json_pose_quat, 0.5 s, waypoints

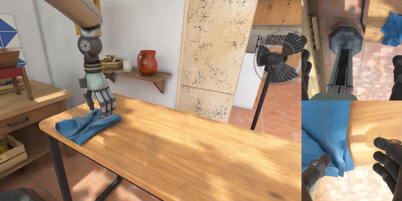R 392 -481 877, 0 -3 -100, -5 -100 3, 67, tips 0 -43 145, 23 41 147, 0 42 146, -23 42 146. L 482 -63 1307, 0 0 -100, 0 -100 0, 126, tips 0 76 145, 23 -74 147, 0 -74 147, -23 -74 147. Camera 18 -933 1154, 79 47 -39, 52 -86 2
{"right": {"position": [0.392, -0.481, 0.877], "rotation": [0.014, 1.000, -0.025, 0.001], "gripper": 0.067, "thumb": [0.000, -0.043, 0.145], "index": [0.023, 0.041, 0.147], "middle": [0.000, 0.042, 0.146], "ring": [-0.023, 0.042, 0.146]}, "left": {"position": [0.482, -0.063, 1.307], "rotation": [0.001, -1.000, 0.001, 0.001], "gripper": 0.126, "thumb": [0.000, 0.076, 0.145], "index": [0.023, -0.074, 0.147], "middle": [0.000, -0.074, 0.147], "ring": [-0.023, -0.074, 0.147]}}

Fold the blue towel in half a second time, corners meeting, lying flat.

{"right": {"position": [0.392, -0.481, 0.884], "rotation": [0.004, 1.000, -0.025, -0.001], "gripper": 0.070, "thumb": [0.000, -0.044, 0.145], "index": [0.023, 0.043, 0.147], "middle": [0.000, 0.043, 0.146], "ring": [-0.023, 0.043, 0.146]}, "left": {"position": [0.482, -0.064, 1.307]}}
